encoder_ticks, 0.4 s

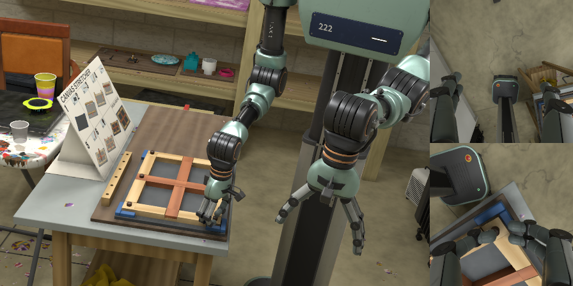R joints -13 -2 89 -2 -77 11, 328 -222 45, 0 0 -100, 98 -18 0, 16, tips 0 -16 124, 12 18 131, -12 18 131. L joints 51 -15 51 -10 -103 100, 638 96 340, 0 0 -100, 0 -100 0, 126, tips 0 75 145, 12 -74 147, -12 -74 147. Torso joints 932. Base. Camera 1463 177 891, -84 -32 -45, -41 90 13
1905,2020,3059,2020,1178,2168,16,0,-16,124,12,18,131,-12,18,131,2632,1874,2627,1937,875,3184,126,0,75,145,12,-74,147,-12,-74,147,932,0,0,2048

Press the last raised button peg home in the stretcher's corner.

1875,2016,3152,2015,1121,2164,31,0,-30,137,12,22,131,-12,22,131,2625,1872,2644,1934,866,3182,126,0,75,145,12,-74,147,-12,-74,147,932,0,0,2048
